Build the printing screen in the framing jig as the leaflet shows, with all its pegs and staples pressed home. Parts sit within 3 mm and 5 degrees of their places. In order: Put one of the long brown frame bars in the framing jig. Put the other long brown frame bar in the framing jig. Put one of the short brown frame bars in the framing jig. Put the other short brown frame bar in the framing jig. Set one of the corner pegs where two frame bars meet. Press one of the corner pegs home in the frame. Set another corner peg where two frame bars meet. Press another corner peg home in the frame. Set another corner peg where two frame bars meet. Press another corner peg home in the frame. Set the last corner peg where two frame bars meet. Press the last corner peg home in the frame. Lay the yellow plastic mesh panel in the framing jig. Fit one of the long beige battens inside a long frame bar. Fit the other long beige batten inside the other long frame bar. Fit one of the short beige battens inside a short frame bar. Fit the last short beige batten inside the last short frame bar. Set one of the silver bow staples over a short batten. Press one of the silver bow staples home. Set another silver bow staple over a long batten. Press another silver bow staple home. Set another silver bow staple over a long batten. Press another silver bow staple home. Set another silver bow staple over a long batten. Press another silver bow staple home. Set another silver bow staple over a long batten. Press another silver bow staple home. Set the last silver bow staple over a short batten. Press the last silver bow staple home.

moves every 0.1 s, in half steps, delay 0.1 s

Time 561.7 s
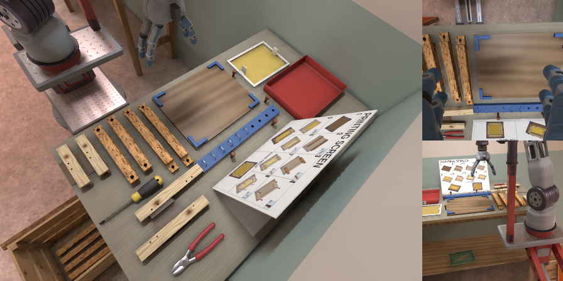C564 R480607373500600500576500565126t518426647i518574647m482574647r482426647e396511402

hold
R505498494498500499500
R515496485496500495500
R526492475492500494500
R537488468489500490500
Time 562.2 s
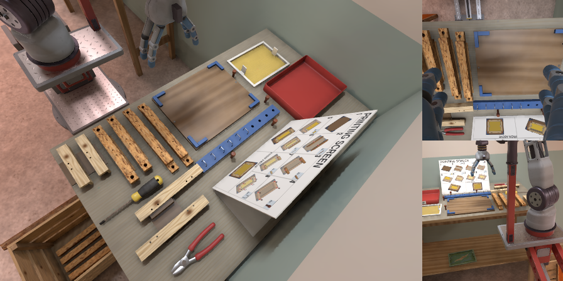C564 R483606370503600497576500564126t518426647i518574647m482574647r482426647e397512402

R549484458486500488500
R557480451482500486500
R559480448481500485500
R559480448482500484500
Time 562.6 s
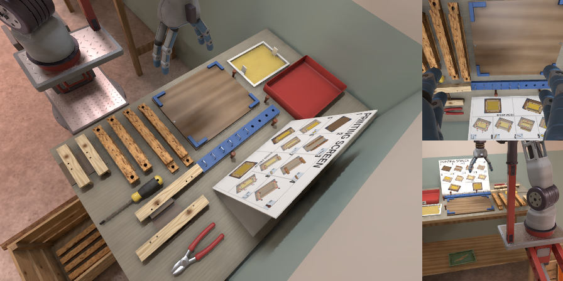C564 R494602360512598486576500565126t518426647i518574647m482574647r482426647e402513400

R559480448482500484500
R559480448482500484500
R560480446482500484500
R563482445482500484500
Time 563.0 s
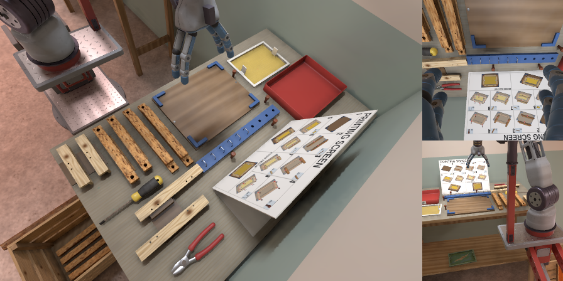C564 R507598348523594474576500565126t518426647i518574647m482574647r482426647e407516397

R560482446481500485500
R558482449481500485500
R551484455482500486500
R546486461486500488500
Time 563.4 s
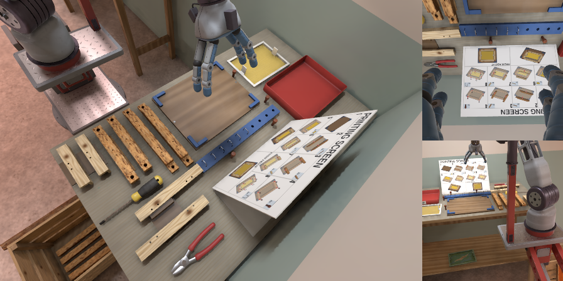C564 R520594337532587462576500564126t518426647i518574647m482574647r482426647e414519394

R538488466488500489500
R534490470489500490500
R526492475491500491500
R522494480492500494500
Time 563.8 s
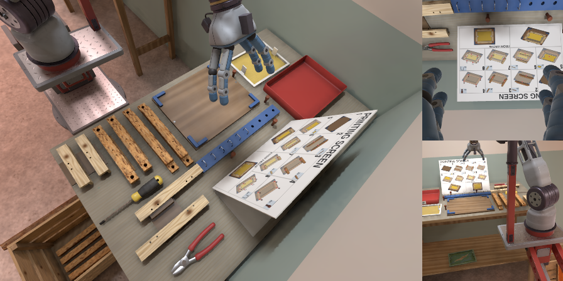C564 R527592330537582456576500564126t518426647i518574647m482574647r482426647e418522392

R513496489
R507500495
hold
hold
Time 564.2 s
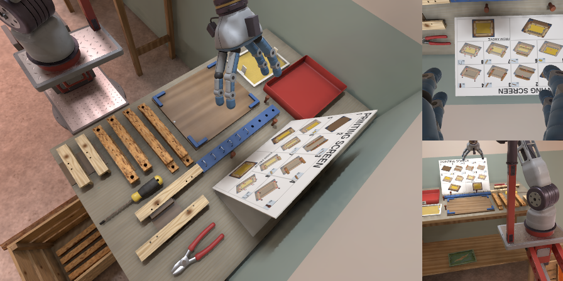C564 R529591329538580454576500564126t518426647i518574647m482574647r482426647e419523392

R497500501
R486504504502500501500
R471506507504500502500
R454512510506500505500
R442514512508500506500
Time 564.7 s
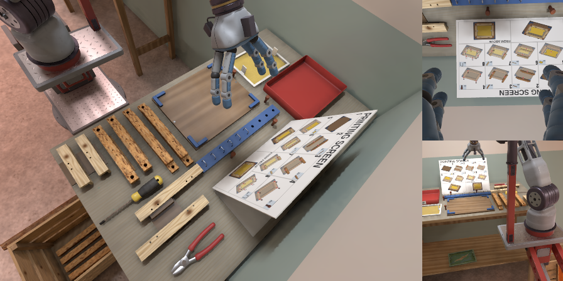C564 R525592330538581455576500564126t518426647i518574647m482574647r482426647e415520393

R431520516511500508500
R424522519511500510500
R422524520512500511500
R419522521512500511500
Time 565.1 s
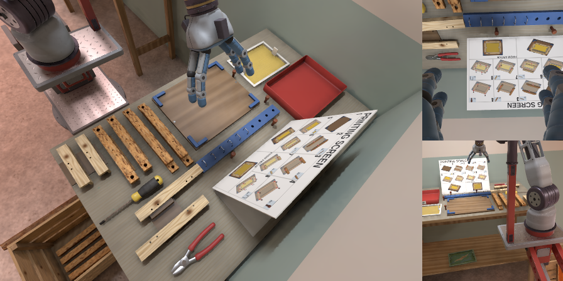C564 R510597333533586461576500565126t518426647i518574647m482574647r482426647e406516395

R416524522512500511500
R417526524512500511500
R418526523512500511500
R419524521512500511500
